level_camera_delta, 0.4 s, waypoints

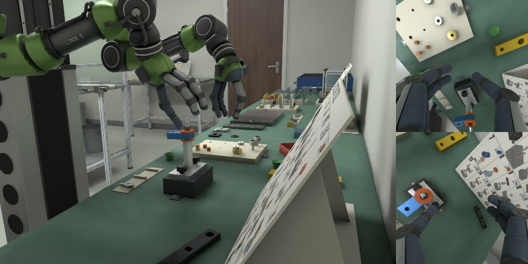R -27 118 677, 52 83 -17, 43 -44 -79, 94, tips 0 -56 145, 12 55 146, -12 55 146. L 81 152 882, 0 100 0, 60 0 -80, 37, tips 0 27 145, 12 -26 146, -12 -27 147. Base. Camera 313, -1 23 97, 100 3 0

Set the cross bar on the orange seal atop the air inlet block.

R499526461456437490465t500519500i500481500m500481500 L500500500500500500501t500501500i500500500m500500500 B500500500
